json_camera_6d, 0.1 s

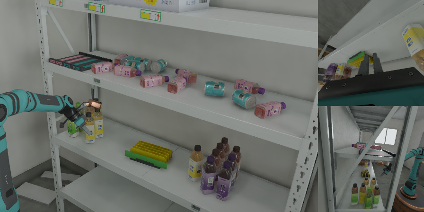R -407 152 1788, 48 71 51, -52 -24 82, 13. Base. Camera 1043, 5 -92 -40
{"arm": {"position": [-0.407, 0.152, 1.788], "rotation": [-0.708, 0.658, -0.255, -0.516, -0.236, 0.823], "gripper": 0.013}, "base": [0.000, 0.000, 0.000]}

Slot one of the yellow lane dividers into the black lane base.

{"arm": {"position": [-0.335, 0.168, 1.742], "rotation": [-0.730, 0.667, -0.150, -0.442, -0.293, 0.848], "gripper": 0.013}, "base": [0.000, 0.000, 0.000]}
